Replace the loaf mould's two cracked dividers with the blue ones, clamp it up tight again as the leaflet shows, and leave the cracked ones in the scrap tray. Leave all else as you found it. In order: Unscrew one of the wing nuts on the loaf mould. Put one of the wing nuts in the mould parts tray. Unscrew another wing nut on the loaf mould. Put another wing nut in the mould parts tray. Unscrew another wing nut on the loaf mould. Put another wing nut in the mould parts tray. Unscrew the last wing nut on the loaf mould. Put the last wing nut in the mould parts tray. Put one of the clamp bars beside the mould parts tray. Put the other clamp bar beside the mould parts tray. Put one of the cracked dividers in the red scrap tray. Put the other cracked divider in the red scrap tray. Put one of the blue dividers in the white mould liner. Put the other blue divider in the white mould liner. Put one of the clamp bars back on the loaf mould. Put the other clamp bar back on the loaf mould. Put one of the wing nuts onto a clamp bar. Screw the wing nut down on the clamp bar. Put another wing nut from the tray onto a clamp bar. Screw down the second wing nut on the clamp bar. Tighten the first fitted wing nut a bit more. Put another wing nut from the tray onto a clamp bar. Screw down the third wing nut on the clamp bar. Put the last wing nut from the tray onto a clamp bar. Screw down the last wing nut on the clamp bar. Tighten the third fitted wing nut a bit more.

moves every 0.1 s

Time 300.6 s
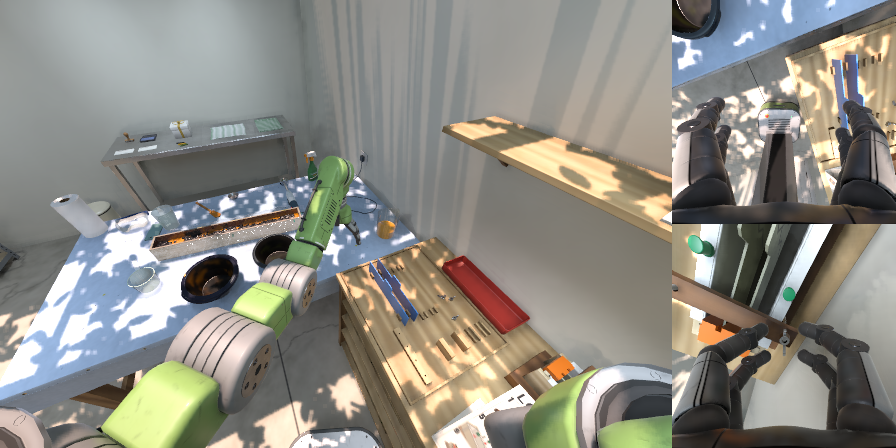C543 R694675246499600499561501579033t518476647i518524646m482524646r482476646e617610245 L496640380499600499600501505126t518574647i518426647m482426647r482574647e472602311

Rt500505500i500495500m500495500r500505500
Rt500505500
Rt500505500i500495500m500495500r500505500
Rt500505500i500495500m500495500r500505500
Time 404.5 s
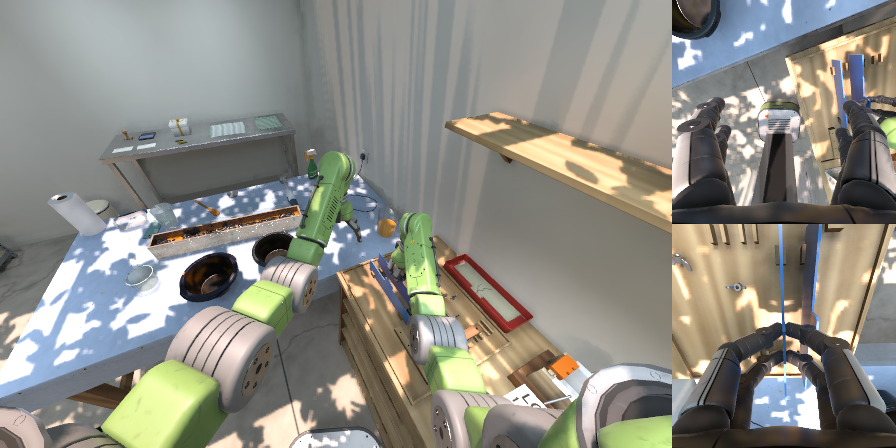C543 R556679370500600501409501459000t519494646i518507646m482507646r482494646e550626293 L497637380499600499600501505126t518574647i518426647m482426647r482574647e473601311

R499478498
R500468499
R501465498500500499500
R509465492500500498500
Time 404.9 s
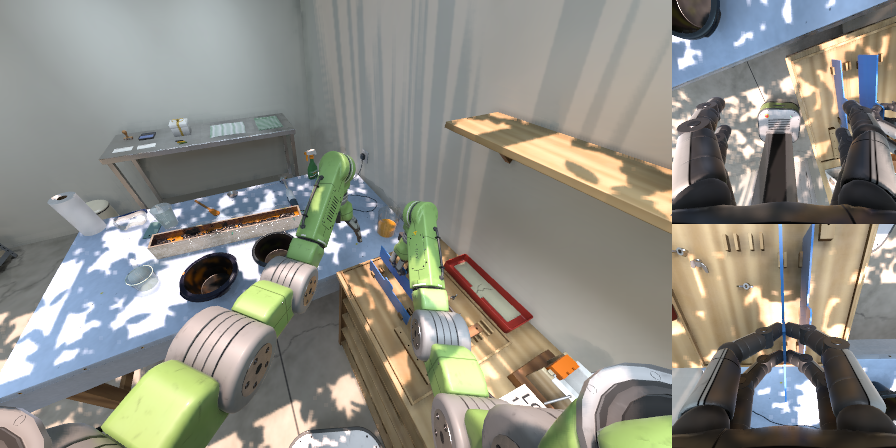C543 R557666370501600502409502459000t519494646i518507646m482507646r482494646e550622294 L497637380499600499600501505126t518574647i518426647m482426647r482574647e473601311

R518469485501500497500
R529473478501500497500
R536477473501500497500
R538481472500500497500e511487481
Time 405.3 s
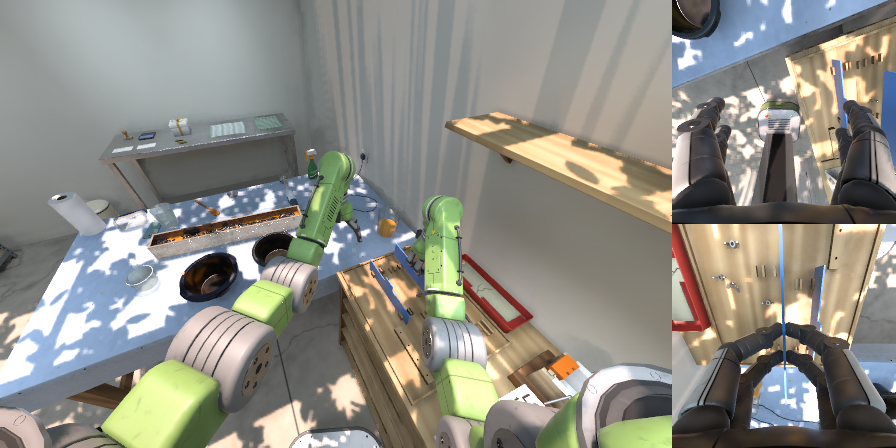C543 R570656361505600504409506459000t519494646i518507646m482507646r482494646e553619288 L497637380499600499600501505126t518574647i518426647m482426647r482574647e473601311

R537485472500500497500 Le500500501
R536488474500500497500e509492483
R535492475500500497500
R535490477500500497500
